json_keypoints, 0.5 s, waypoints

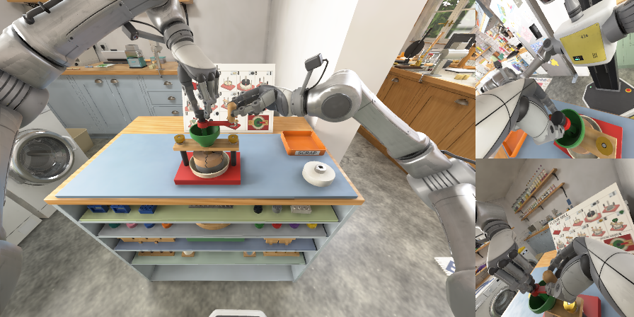R 548 14 221, -14 93 -34, 99 15 0, 17, tips 15 31 134, 26 65 135, 6 63 135, -11 47 60. L 532 101 221, -1 0 -100, 64 77 0, 14, tips 15 -29 134, 16 -71 136, 7 -47 73, -11 -44 64. Camera 141 1 386, 77 1 -63, 2 -100 0
{"right": {"points": [565.1, -97.4, 262.0, 529.7, 11.3, 221.0, 566.3, 16.9, 221.2], "thumb": [15.4, 30.9, 133.8], "index": [26.3, 65.1, 135.5], "middle": [6.2, 63.2, 135.0], "ring": [-10.7, 46.9, 60.2]}, "left": {"points": [532.7, 100.5, 341.0, 542.9, 113.7, 221.0, 521.2, 87.6, 221.1], "thumb": [15.0, -29.0, 134.2], "index": [16.1, -70.9, 135.8], "middle": [7.2, -47.4, 73.3], "ring": [-10.6, -43.9, 64.5]}}

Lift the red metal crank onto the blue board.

{"right": {"points": [565.3, -97.3, 261.9, 537.1, 12.5, 220.9, 559.2, 15.9, 221.0], "thumb": [18.3, 42.9, 130.8], "index": [25.2, 59.3, 133.6], "middle": [5.7, 58.2, 133.0], "ring": [-10.6, 46.2, 60.5]}, "left": {"points": [531.7, 100.7, 341.1, 535.4, 110.4, 221.2, 527.7, 91.9, 221.1], "thumb": [16.0, -40.1, 131.9], "index": [18.0, -57.4, 131.8], "middle": [7.3, -48.5, 68.4], "ring": [-10.6, -45.7, 60.5]}}
